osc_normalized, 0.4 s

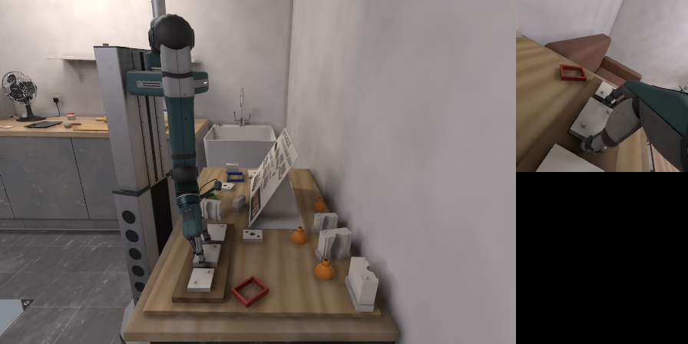R 350 -379 46, 29 5 -95, 22 -97 2, 52, tips 15 0 125, 15 90 126, 6 45 63. Base. Camera 626 -952 528, -21 91 -36, 97 24 2

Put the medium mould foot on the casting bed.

[0.000, 0.000, 0.000, 0.002, -0.003, 0.009, -0.17, 0.002, -0.008, 0.000, 0.000, 0.037, -0.002, 0.000, -0.006, 0.022, 0.000, 0.000, 0.000]
